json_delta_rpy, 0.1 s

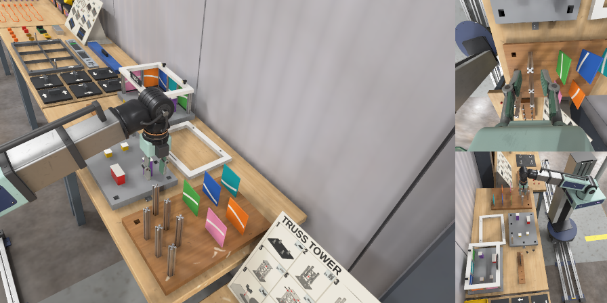R -53 -614 179, 1 0 -100, -20 -98 0, 36. Base. Camera -575 -186 805, 44 -66 -61, -75 -64 15

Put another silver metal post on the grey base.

{"arm": {"position": {"x": -0.4, "y": 0.1, "z": -3.6}}}
